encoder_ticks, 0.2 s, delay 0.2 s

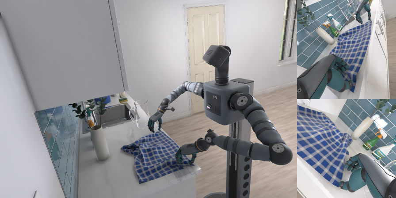R joints -61 75 41 124 -121 34 -162, 376 -322 24, 14 3 -99, 96 24 14, 41, tips 13 16 125, 21 72 125, 4 72 125, -12 72 121, -28 74 109. L joints 42 64 -67 133 42 -44 26, 362 79 20, 13 -13 -98, -66 73 -18, 37, tips 14 -21 125, 21 -73 125, 4 -73 125, -13 -73 122, -28 -75 109. Torso joints 775. Camera 752 790 673, -28 -90 -32, -93 34 -13
1357,2900,2516,3458,672,2429,200,41,13,16,125,21,72,125,4,72,125,-12,72,121,-28,74,109,2526,2771,1289,3561,2531,1552,2341,37,14,-21,125,21,-73,125,4,-73,125,-13,-73,122,-28,-75,109,775

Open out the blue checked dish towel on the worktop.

1409,2996,2485,3415,824,2493,87,37,15,21,124,21,72,126,4,73,125,-12,74,121,-28,75,109,2517,2774,1285,3557,2523,1561,2341,45,15,-15,125,21,-73,125,4,-73,125,-13,-71,122,-28,-73,109,774
